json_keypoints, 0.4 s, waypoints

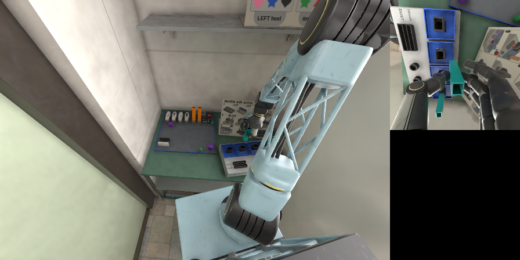R 512 -295 216, 5 -1 -100, 99 -11 5, 17, tips 0 -21 176, 30 28 178, 0 19 179, -30 28 178. Base. Camera 15 186 952, 62 -14 -77, -22 -98 0
{"arm": {"points": [505.7, -293.7, 335.7, 493.7, -292.6, 214.9, 530.0, -296.7, 216.8], "thumb": [0.0, -21.3, 175.9], "index": [30.3, 28.0, 178.3], "middle": [0.0, 18.6, 179.0], "ring": [-30.3, 27.9, 178.5]}, "base": [0.0, 0.0, 0.000]}

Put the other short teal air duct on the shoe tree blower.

{"arm": {"points": [454.5, -361.1, 338.2, 448.1, -360.5, 217.8, 470.7, -362.8, 218.8], "thumb": [0.0, -11.6, 172.5], "index": [30.3, 27.9, 178.4], "middle": [0.0, 5.5, 174.1], "ring": [-30.3, 27.8, 178.5]}}
